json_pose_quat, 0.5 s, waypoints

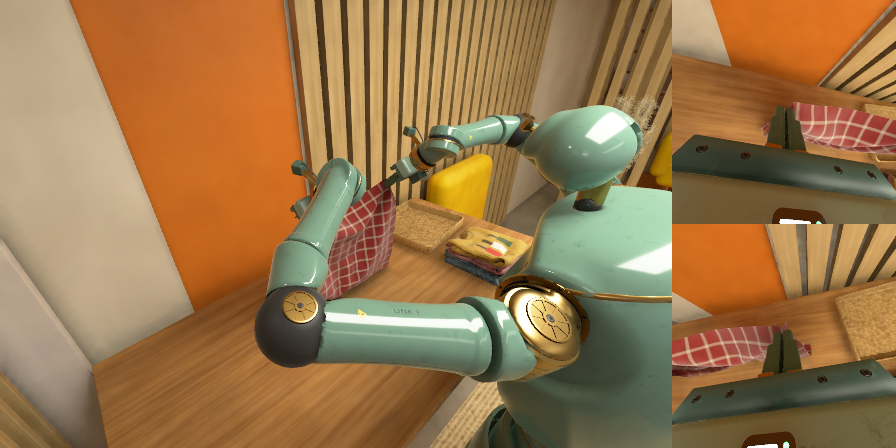R 583 -53 1117, 74 7 -67, 6 -100 -5, 2. L 590 250 1118, 74 -6 -67, -5 -100 4, 1. Base. Camera 32 613 1477, 67 -55 -50, -66 -75 -6
{"right": {"position": [0.583, -0.053, 1.117], "rotation": [0.033, -0.915, -0.016, -0.403], "gripper": 0.002}, "left": {"position": [0.590, 0.250, 1.118], "rotation": [0.029, 0.913, -0.014, 0.408], "gripper": 0.001}, "base": [0.000, 0.000, 0.000]}

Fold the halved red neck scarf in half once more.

{"right": {"position": [0.523, -0.053, 1.089], "rotation": [0.032, -0.947, -0.014, -0.319], "gripper": 0.000}, "left": {"position": [0.530, 0.250, 1.089], "rotation": [0.031, 0.946, -0.011, 0.324], "gripper": 0.000}}
